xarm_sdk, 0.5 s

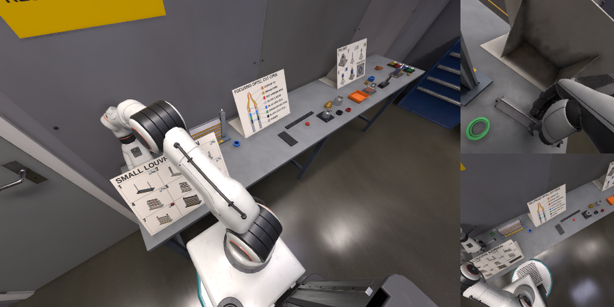R 631 183 47, 24 0 -97, -97 0 -24, 16, tips 21 48 177, 34 85 178, 9 85 178, -14 57 94, -31 56 84. Base. Head -34 52. Camera 5 115 778, 51 -34 -79, -56 -83 0
arm.set_servo_cartesian([631.0, 183.1, 47.5, -165.9, -0.2, -89.9])
arm.set_gripper_position(100)
arm.move_thumb(21.1, 47.6, 176.8)
arm.move_index(33.8, 85.1, 178.1)
arm.move_middle(9.3, 84.8, 177.6)
arm.move_ring(-14.3, 56.8, 94.1)
arm.move_little(-30.6, 55.7, 84.3)
base.move(0.0, 0.0, 0.0)
head.move(-33.9, 52.0)

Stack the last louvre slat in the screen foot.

arm.set_servo_cartesian([630.4, 181.6, 40.9, -166.4, 0.1, -89.9])
arm.move_thumb(21.1, 47.4, 176.8)
arm.move_middle(9.3, 84.7, 177.6)
arm.move_ring(-14.5, 57.5, 93.8)
arm.move_little(-29.6, 55.7, 84.0)
base.move(0.0, 0.2, 0.0)
